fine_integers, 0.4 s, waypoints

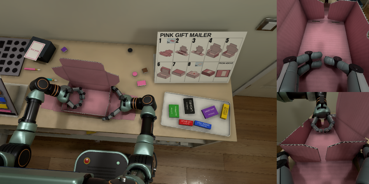R 449 -81 34, 6 95 -31, 100 -6 0, 126, tips 0 -88 137, 12 93 134, -12 86 138. L 461 52 12, -2 -67 -75, -100 5 -2, 3, tips 0 11 129, 12 -9 130, -12 -9 130. Base. Camera 165 -270 1004, 34 2 -94, 7 -100 0
44874,-8140,3410,-14845,-14022,-10840,12610,0,-8762,13651,1152,9301,13426,-1152,8614,13802,46098,5184,1173,17458,-18482,6852,323,0,1099,12911,1152,-944,13030,-1151,-925,12952,0,0,0

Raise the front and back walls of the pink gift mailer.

44996,-7995,3288,-14902,-13980,-10799,12610,0,-7762,14247,1152,8724,13754,-1151,7160,14518,45798,5199,-153,17304,-18459,6773,1309,0,1105,12915,1151,-984,13052,-1151,-2850,14138,8,4,1
